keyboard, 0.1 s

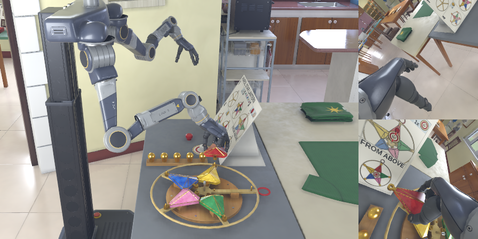R 151 752 1331, 0 100 0, 99 0 -15, 44, tips 15 7 125, 15 87 126, 6 45 63, -10 42 56, -22 42 50. L 43 651 2171, -1 100 0, -91 0 42, 96, tips 15 12 123, 21 -106 124, 4 -106 125, -13 -107 122, -28 -104 102. Base. Camera 1650, 0 43 91, 100 -1 0

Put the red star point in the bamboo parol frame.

R> d6 s16 e7 x15
